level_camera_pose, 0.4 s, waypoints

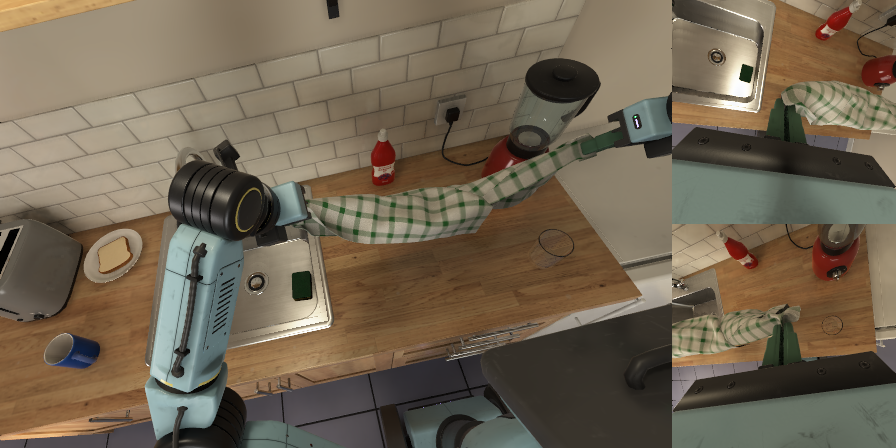R 367 417 372, -26 87 42, 96 18 22, 3. L -132 425 279, 8 89 45, 98 -17 14, 3. Camera 1773, -11 85 52, 99 13 0
R592604343474587542596518522003 L467606320508589545598483514003

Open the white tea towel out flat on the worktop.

R591613343466591523593530522000 L468615320524592530595471513006
